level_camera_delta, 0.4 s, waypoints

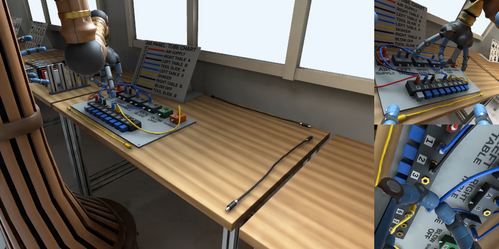R -362 372 1151, 0 100 0, 90 0 44, 0, tips 0 -9 164, 121 0 174, 0 10 164, -121 0 175. L -665 261 1172, 98 -2 19, 5 -95 -32, 195, tips 0 110 179, 110 0 179, 0 -109 179, -109 0 179. Camera 505, 0 44 90, 100 0 0

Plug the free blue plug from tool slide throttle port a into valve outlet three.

R490515489500494500500t500506496i501500500m500492495r500500500 L500500500t500501500i500500500m500500500r499500500
